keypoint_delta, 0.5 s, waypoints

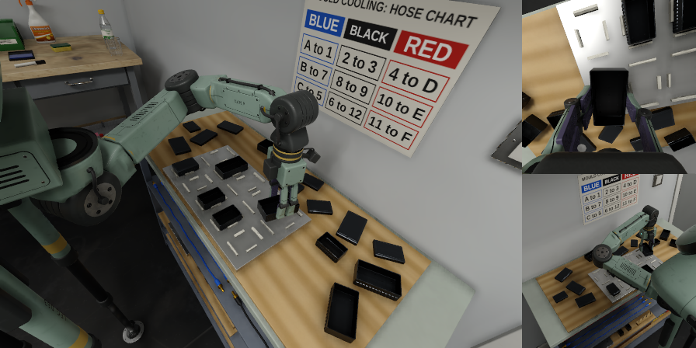R 79 446 413, 1 100 -1, -41 2 91, 52. Base. Camera 1392, 5 65 76, 100 -7 0

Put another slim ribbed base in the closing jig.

R466510566508500517490499486 B500500500
